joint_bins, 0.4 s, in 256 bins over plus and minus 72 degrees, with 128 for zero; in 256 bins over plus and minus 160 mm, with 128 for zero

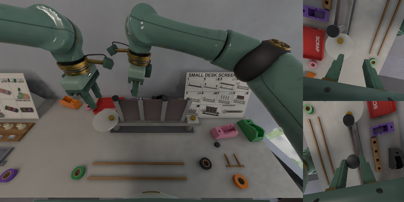R joints 104 7 -82 86 133 -107 24, 451 65 329, 0 20 -98, 100 1 0, 27. L joints -35 138 51 120 144 -86 -4, 400 205 326, -1 0 -100, -100 -1 1, 42. Torso joints 338. Base. Head 0 47. Camera 146 1 594, 68 0 -73, 0 -100 0

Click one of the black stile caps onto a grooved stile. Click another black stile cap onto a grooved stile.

124 125 127 126 123 130 126 0 128 128 128 128 128 128 128 97 128 128 128 128 128 128
